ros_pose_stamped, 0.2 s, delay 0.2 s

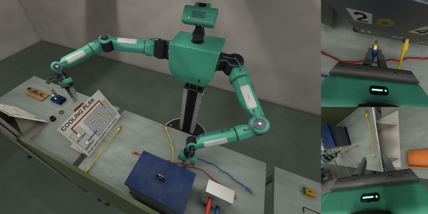R 591 -682 355, 25 49 -84, 0 -86 -50, 50. L 625 167 65, 37 -1 -93, 0 -100 1, 16. Base. Camera 1063 225 1138, -60 -30 -74, -43 90 -2
right_pose: {position: {x: 0.5909, y: -0.6820, z: 0.3551}, orientation: {x: -0.958, y: 0.033, z: -0.121, w: 0.258}}
right_gripper: {position: 0.0499}
left_pose: {position: {x: 0.6255, y: 0.1674, z: 0.0655}, orientation: {x: 0.982, y: 0.000, z: 0.190, w: 0.007}}
left_gripper: {position: 0.0165}
base: {forward: 0.0000, left: 0.0000, turn_left: 0.000}

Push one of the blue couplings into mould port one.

right_pose: {position: {x: 0.5910, y: -0.6826, z: 0.3547}, orientation: {x: -0.958, y: 0.033, z: -0.121, w: 0.259}}
left_pose: {position: {x: 0.6383, y: 0.1692, z: 0.0693}, orientation: {x: 0.982, y: 0.003, z: 0.190, w: 0.004}}
left_gripper: {position: 0.0004}
base: {forward: 0.0000, left: -0.0001, turn_left: 0.000}
